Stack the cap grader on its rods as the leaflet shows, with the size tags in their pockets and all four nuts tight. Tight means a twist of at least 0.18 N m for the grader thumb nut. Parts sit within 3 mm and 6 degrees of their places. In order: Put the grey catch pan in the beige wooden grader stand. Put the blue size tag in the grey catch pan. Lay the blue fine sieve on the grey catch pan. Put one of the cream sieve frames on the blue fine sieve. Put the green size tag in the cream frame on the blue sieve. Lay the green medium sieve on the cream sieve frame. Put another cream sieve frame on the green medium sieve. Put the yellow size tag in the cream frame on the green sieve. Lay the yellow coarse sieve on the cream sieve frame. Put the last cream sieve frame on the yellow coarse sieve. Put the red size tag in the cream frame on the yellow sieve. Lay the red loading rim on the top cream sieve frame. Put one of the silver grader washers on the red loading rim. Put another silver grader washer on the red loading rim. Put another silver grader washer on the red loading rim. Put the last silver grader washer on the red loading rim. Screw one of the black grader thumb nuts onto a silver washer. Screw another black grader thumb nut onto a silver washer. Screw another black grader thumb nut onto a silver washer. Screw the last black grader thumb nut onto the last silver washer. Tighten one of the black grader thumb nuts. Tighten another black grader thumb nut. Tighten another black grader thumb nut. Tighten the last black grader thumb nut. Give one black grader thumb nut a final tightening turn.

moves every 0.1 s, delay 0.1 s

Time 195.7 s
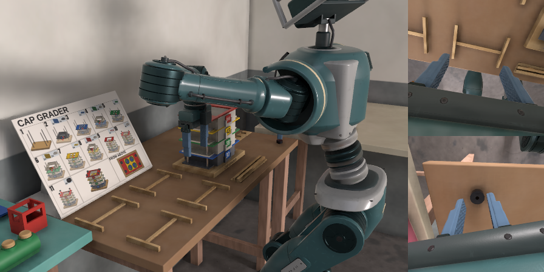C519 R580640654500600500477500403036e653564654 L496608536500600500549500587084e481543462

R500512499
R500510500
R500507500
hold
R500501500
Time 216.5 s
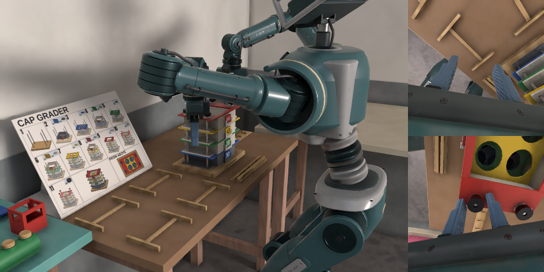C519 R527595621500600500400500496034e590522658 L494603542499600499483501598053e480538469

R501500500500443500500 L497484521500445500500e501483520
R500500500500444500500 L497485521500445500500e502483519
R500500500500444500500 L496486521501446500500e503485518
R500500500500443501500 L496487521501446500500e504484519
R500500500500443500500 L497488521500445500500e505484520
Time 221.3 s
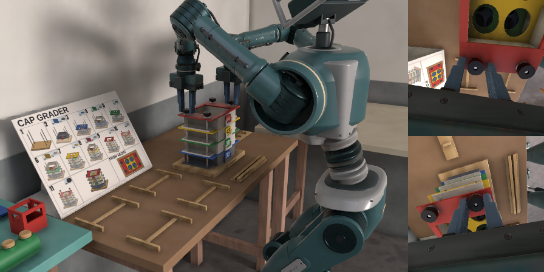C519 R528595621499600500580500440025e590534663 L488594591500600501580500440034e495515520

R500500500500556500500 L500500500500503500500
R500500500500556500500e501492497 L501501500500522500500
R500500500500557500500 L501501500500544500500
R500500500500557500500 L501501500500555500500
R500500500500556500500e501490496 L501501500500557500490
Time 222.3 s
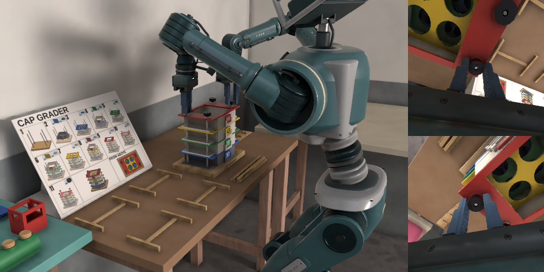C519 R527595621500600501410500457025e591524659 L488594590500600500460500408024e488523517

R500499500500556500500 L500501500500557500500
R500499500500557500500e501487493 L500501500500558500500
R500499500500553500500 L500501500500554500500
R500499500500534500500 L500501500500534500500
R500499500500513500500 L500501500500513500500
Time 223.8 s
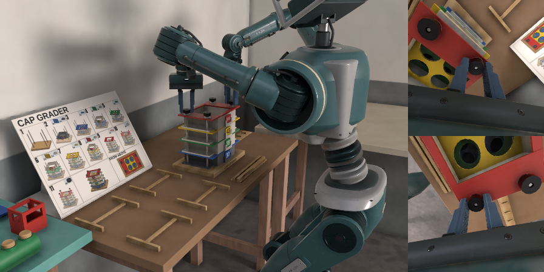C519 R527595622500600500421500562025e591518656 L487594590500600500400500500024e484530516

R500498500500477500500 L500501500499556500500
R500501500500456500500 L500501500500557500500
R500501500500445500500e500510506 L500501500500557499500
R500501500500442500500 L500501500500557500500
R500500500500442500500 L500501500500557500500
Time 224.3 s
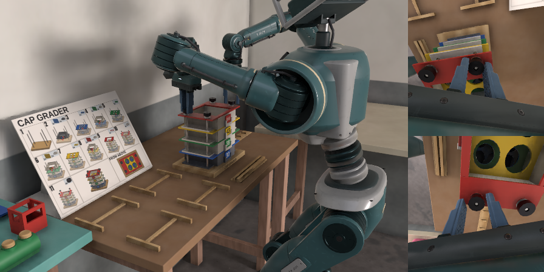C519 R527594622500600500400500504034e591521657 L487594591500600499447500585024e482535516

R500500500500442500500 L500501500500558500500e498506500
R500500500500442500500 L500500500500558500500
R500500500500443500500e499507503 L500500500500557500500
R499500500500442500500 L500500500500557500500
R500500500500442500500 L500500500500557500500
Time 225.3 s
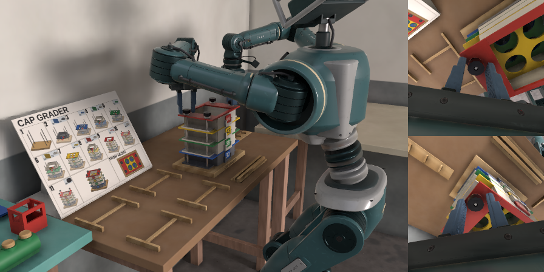C519 R528595621499600500547500412034e591531662 L488595592500600501596500528034e480542516

R500500500500443500500 L500500500500456500500e502492500
R500500500500442500500 L500499500500444500500
R500500500500442500500 L500499500500442500500
R500500501500442500500e500506502 L500500500500442500500
R500500500500443500500 L500500500500442500500
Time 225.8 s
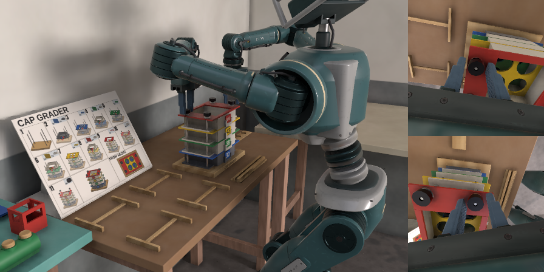C519 R528595621500600499600500506034e590536664 L487595591499600500534500594034e481539516

R500500500500442500500 L500500500500442500500
R500500500500442500500e499506502 L500500500500443500500e503490500
R500500500500442500500 L500500500500443500500
R501500500500443500500 L500500500500442500500
R500501500500443500500e499505501 L500501500500442500500
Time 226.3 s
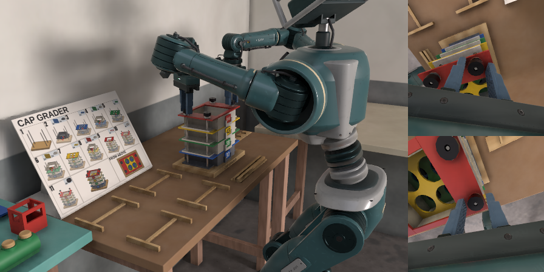C519 R528594622500600499554500584034e590539664 L487595591500600499445501583034e482535516

R499500500500446500484 L500500501500442500500
R500500500500465500500 L500499500500442500500
R500500500500490500500 L500500500501443500500e505487500
R500500500500521500500 L500500500500443500500
R500500500500545500500e501495499 L500500500500442500500
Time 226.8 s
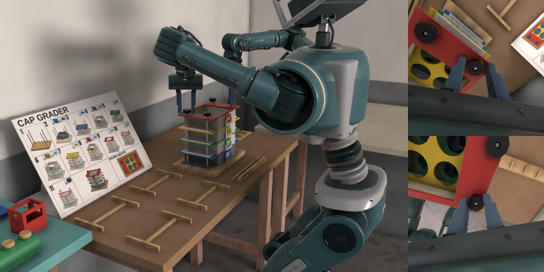C519 R528594622500600500499500600025e589541665 L487595590501600500400501494034e484531516

R500500500500556500500 L500500500500442500500
R500500500500558500490e501492498 L501500500500442500500
R500500500500558500500 L501500500500442500500
R500500500500558500500 L500500500500442500500
R500500500500557500500e501493498 L500500500500443500500
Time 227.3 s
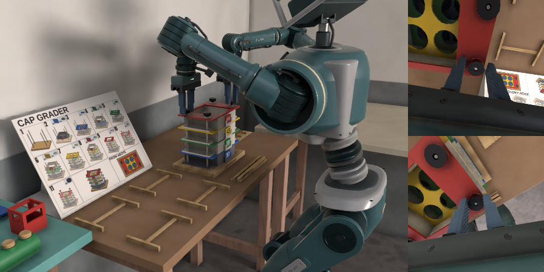C519 R528595621500600499589500545025e590538664 L488595590501600501465501406034e487524517

R500500500500558500500 L500499500500443500500
R501500501500558500500 L500500500500442500500e512485505
R501501501500558500500e502492498 L500500500500442500500
R501501501500558500500 L500499500500442500500
R501501501500558500500 L500499500500446500483
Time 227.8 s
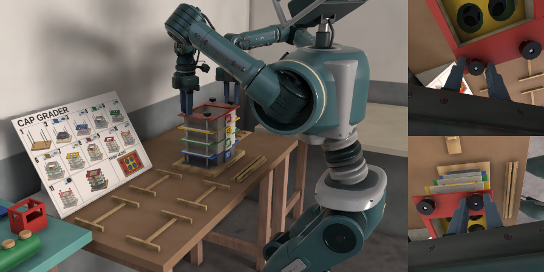C519 R528595621499600500589500455025e590534663 L488595591500600501555501417034e492518519

R501501501500558500500e501493497 L500500500500466500500
R501501500500558499500 L500500501500491500500
R501501500500558499500 L501500501500521500500
R501500500500558500500e501491497 L501500501500544500500
R501500500500558500500 L501500501500556500500
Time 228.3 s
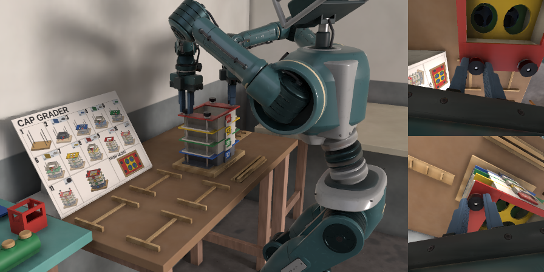C519 R527595621499600500505500400024e590531662 L488595591500600501571501429025e494515520

R501501500500557500500 L500500501500559500490
R501500500499557500500e501490495 L501500500500559500500
R500500500500558500500 L501500500500559499500
R500500500500558500500 L501500500499559499500
R501500500500558500500 L501500500500559500500
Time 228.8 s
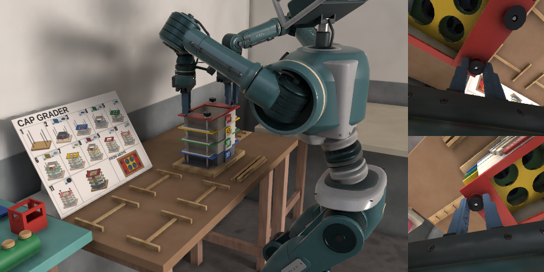C519 R527595621499600500416500445023e591526660 L488595591501600501474501403025e488522518

R501500500500558500500e501489494 L501500500500558500500e494510498
R501501500500558500500 L500500500500558500500
R501500500500558500500 L500500499500558500500
R501500500500554500500e500488493 L500500499500554500500
R501500500500535500500 L500500499500535500500
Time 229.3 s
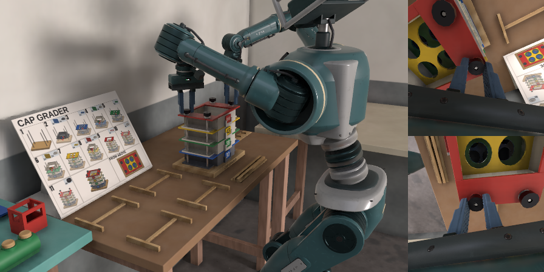C519 R527595622500600501410500544023e591521657 L488595590500600500403500474025e485529517

hold
hold
R501500500500500500500
hold
R501500500500500500515 L500500499500504500500
R501500500500499500511 L500500499499523500500
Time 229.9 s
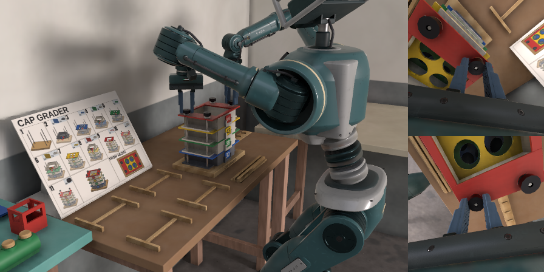C519 R527595622500600501422500562024e591518655 L487595590500600500400500495025e484531516

R500500500500495500500 L500500499499544500500
R500500500500476500500 L500500499500555500500
R500500500500456500500 L500500499500557500500e497507499
R500500500500445500500 L500500500500557500500
R500500500500442500500e500510506 L500500500500558500500
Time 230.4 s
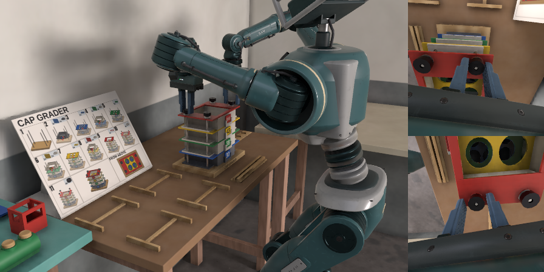C519 R527595622500600501403500524034e591521657 L487595591500600499429500571025e482534516

R500500500500442500500 L499500500500558500500
R500500500500442500500 L499500500500558500500
R500500500500442500500 L499500500500558500500
R499500500500442500500e499508504 L499500500500558500500e499505500
R499500500500443500500 L499500500500558500500
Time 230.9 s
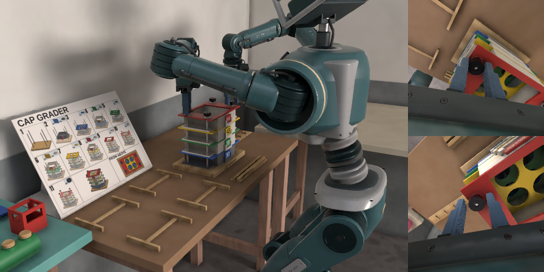C519 R527595621500600500438500421034e591527660 L487595591500600500536500593025e480539516

R500500500500443500500 L499500500500558500500
R500500500500442500500e500508503 L499500500500557500500
R500500500500442500500 L499500500500554500514
R500501500500442500500 L499500501500535500509
R500501500500442500500e500507503 L500500501500510500500
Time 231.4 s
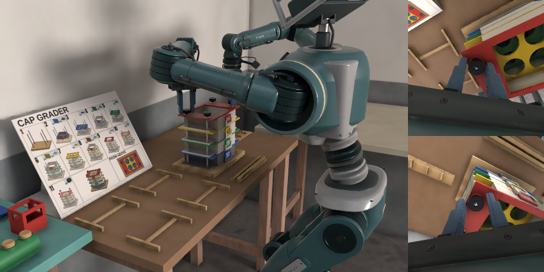C519 R527595621500600500527500404034e590531662 L487595592500600500595500531034e480542516

R500500500500442500500 L501500500500479500500
R500499500500442500500 L501500499500455500500e501493498
R500500500500442500500 L500500500500444500500
R500501500500443500500e500505502 L500500501500443500500
R500500500500443500500 L500500500500442500500
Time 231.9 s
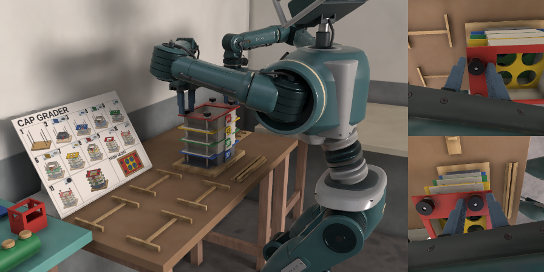C519 R528595621500600500597500475034e590535663 L487595592499600500562500579034e480541516

R500500500500442500500 L500500500500442500500
R500500500500442500500 L500500500500442500500e503490500
R500501500500442500500 L500500500500442500500
R500500500500442500500e499504501 L500500500500442500500
R500500500500442500500 L500500500500443500500
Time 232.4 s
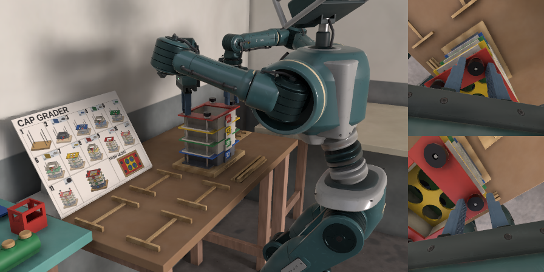C519 R528595621500600499562500578034e590539664 L487595591500600499453501588034e482536516

R500500500500442500500 L500500500500443500500
R500500500500446500483e500504501 L501500500500442500500
R500500500500466500500 L500500500500442500500
R500500500500491500500 L500500500500442500500e505488501
R500500500500521500500 L500500500500442500500
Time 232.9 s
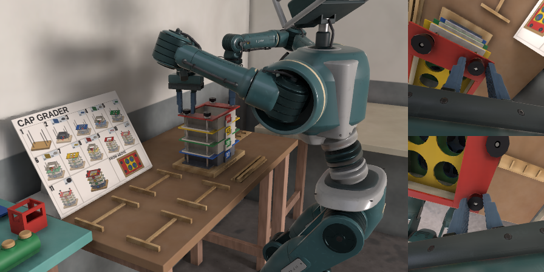C519 R528595622500600500495500600024e589541665 L487595590501600499401501515034e483533516

R500500500500544500500 L500499501500442501500
R500500500500556500491 L500500500500443500500
R500500500500558500500e501492498 L500500500500442500500
R500500500500558500500 L500500500500442500500
R500500501500558499500 L500500500500442500500e508486502
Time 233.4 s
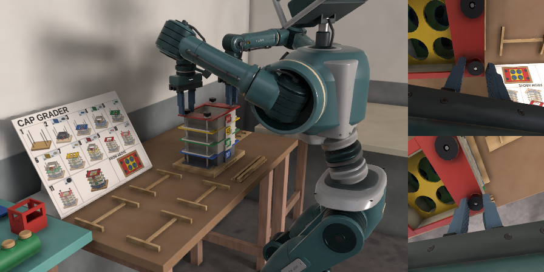C519 R528595621500600499571500571023e590539664 L488595590501600500438500422034e486527517

R500500501500558499500 L500500500500443500500
R500500501500558500500e501493498 L500500500500443500500
R501500501500558500500 L501500501500442500500
R501500501500558500500 L500500500500442500500
R501500501500558500500e501492497 L500500500500442500500
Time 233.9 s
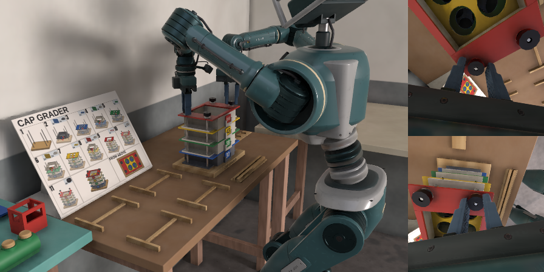C519 R528595621500600499597500474023e590536663 L488595591500600501537501407034e490520519

R501500501500558500500 L500500500500446500484
R501500501500558500500 L500499500500466500500
R501500501500558499500e500492497 L500499500500491500500
R502500500500557499500 L500500500500521500500
R502500500500558500500 L500500500500544500500
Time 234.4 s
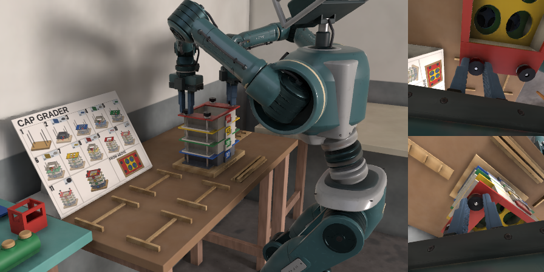C519 R527595621499600500526500403023e590532662 L488595591500600501581501441024e494516520

R502500500500558500500e501491496 L500500500500556500491
R502500500500558499500 L500500500500558500500e491511497
R502500500499558499500 L500500500500558500500
R502500500499558499500 L500500500500558500500
R501500499500557499500e501490496 L500500500500558501500
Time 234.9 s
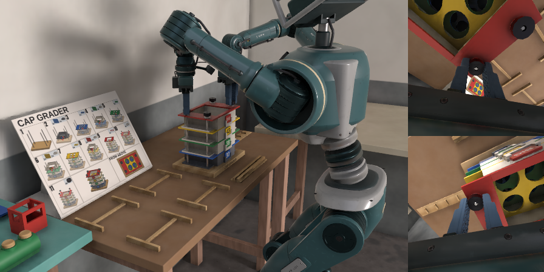C519 R527595621499600500429500429023e591527660 L488595591501600500494501400023e489522518

R501500499500557500500 L500500500500558500500
R501500499500558500500 L500500500500558500500
R501500499499558500500e501488494 L500500500500557500500
R501500499499558500500 L500500500500557500500
R501500499500554500500 L500500500500554500500
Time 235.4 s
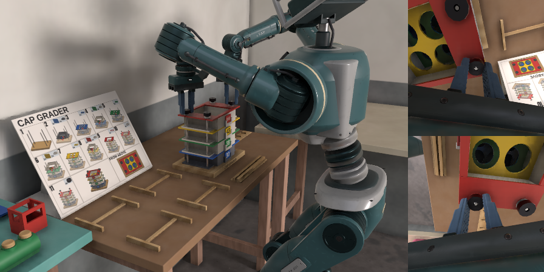C519 R527595622500600500406500535023e591521657 L488595590501600499407500464023e484530517

R500500499500535499500 L500500500500535500500
L500500500500514500500
R500500499500502500500
hold
hold
R500500499499499500515 L500500500500523500500e500501499
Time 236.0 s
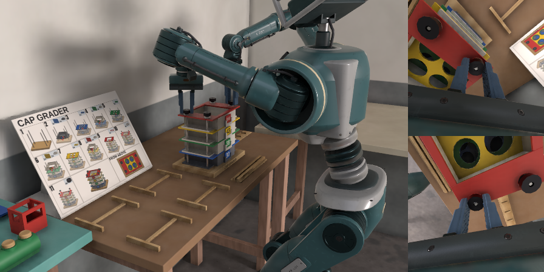C519 R527595622500600501422500562023e591519656 L487595590500600499400500495023e483532517

R500500499499496500511 L500500500500546500500
R500500500500477500500e501503502 L500500500500557500500
R500500501500455500500 L500500500500557500500
R500500501500444500500 L500500500500558500500
R500500500500443500500 L500500500500558500500
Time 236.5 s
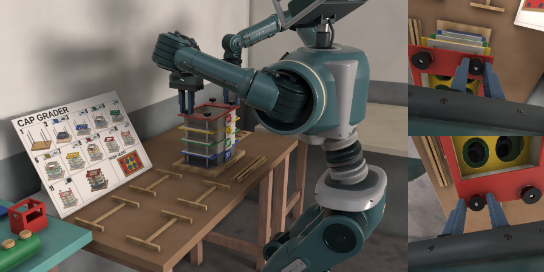C519 R527595622500600500406500534034e591521657 L487595591500600499422500563023e482535516

R500500499500442501500e500509505 L500500500500558500500e498506500
R500500500500442501500 L499500500500558500500
R500500500500442500500 L499500500500558500500
R500500500500442500500e498509503 L499500500500558500500
R499500500500442500500 L499500500500558500500
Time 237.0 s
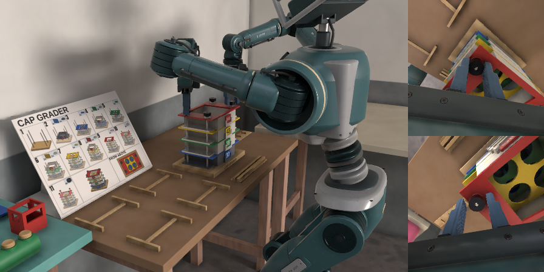C519 R527595621500600500423500436034e591527660 L487595591499600500515500599023e481539516

R500500501500443500500 L499500500500557500500
R500500500500443500500e499508503 L499500501500557500500
R500500500500442500500 L499500501500554500515
R500501500500442500500 L499500501500535500511
R499501500500442500500e500506503 L500500500500510500500
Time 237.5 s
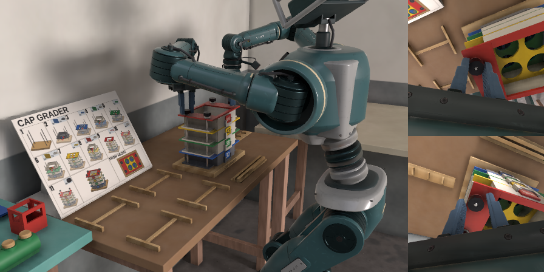C519 R528595621500600500527500404034e590532662 L487595592499600501595500532031e480543516

R500500500500442500500 L501500500500479500500e501494500
R500500500500442500500 L500500499500455500500
R500500500500442500500 L500500500500444500500
R500500500500443500500 L501500500500443500500
R500500500500443500500e501505502 L501499500500442500500
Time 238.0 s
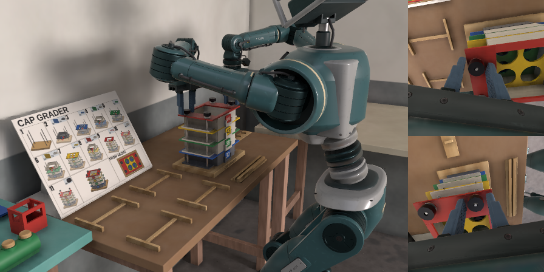C519 R528595621500600500594500465034e590535663 L487595592499600500570500572034e480541516

R500500500500442500500 L500500500500442500500e503491500
R500500500500442500500 L500500500500442500500
R500500500500442500500 L500500500500442500500
R500500500500442500500e499504501 L500500500500442500500
R500500500500442500500 L500500500500443500500
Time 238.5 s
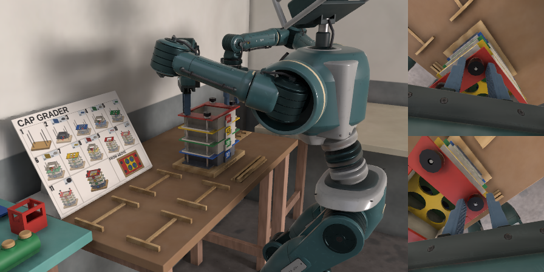C519 R528595621500600500577500564034e590539664 L487595591499600499473500596034e481537516

R500500500500442500500 L500500500501443500500
R500500500500446500483 L500500500501442500500e504489500
R500500500500466500500 L500500500500442500500
R500500500500490500500 L501499500500442500500
R500500500500521500500e500495499 L500500500500442500500
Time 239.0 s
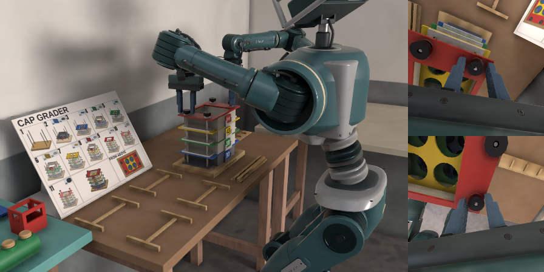C519 R528595622500600500495500600024e589542665 L487595590500600499401500515034e483532516

R500500500500544500500 L500500500500442500500
R500500500500555499500 L500500500500442500500
R500500500500557499492e500493498 L500500500500442500500
R500500500500557500500 L500500500500443500500e507488502
R500500500500557500500 L499500500500443500500
